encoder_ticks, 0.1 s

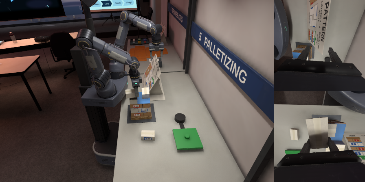R joints 16 3 21 128 -27 54 5, 315 -231 242, 0 -1 -100, -29 96 -1, 54. L joints -24 24 6 88 -20 79 -44, 435 75 362, 0 0 -100, 98 18 0, 66. Torso joints 582. Base. Camera 530 -1178 919, -18 80 -57, 98 17 -7
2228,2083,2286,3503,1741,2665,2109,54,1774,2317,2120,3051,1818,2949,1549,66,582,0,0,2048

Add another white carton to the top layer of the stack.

2144,2142,2334,3503,1726,2665,2297,44,1774,2317,2120,3052,1818,2948,1549,66,582,0,0,2048
